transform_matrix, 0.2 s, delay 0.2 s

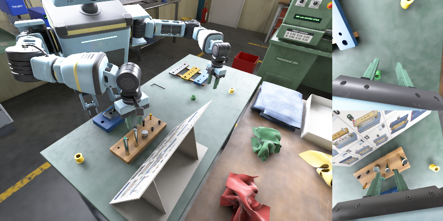R 572 -54 161, 0 0 -100, 6 -100 0, 34. L 471 499 95, 0 -1 -100, 99 -15 0, 46. Base. Camera 1017 -244 660, -59 45 -67, 57 82 4
right matrix: 0.998 0.059 0.001 0.572 0.059 -0.998 0.000 -0.054 0.001 0.000 -1.000 0.161; gripper: 0.034
left matrix: 0.149 0.989 -0.001 0.471 0.989 -0.149 -0.007 0.499 -0.007 0.000 -1.000 0.095; gripper: 0.046
base: 0.000 0.000 0.000

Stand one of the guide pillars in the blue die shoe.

right matrix: 0.998 0.059 0.000 0.572 0.059 -0.998 0.000 -0.054 0.000 0.000 -1.000 0.160
left matrix: 0.011 1.000 -0.006 0.495 1.000 -0.011 -0.002 0.602 -0.002 -0.006 -1.000 0.095
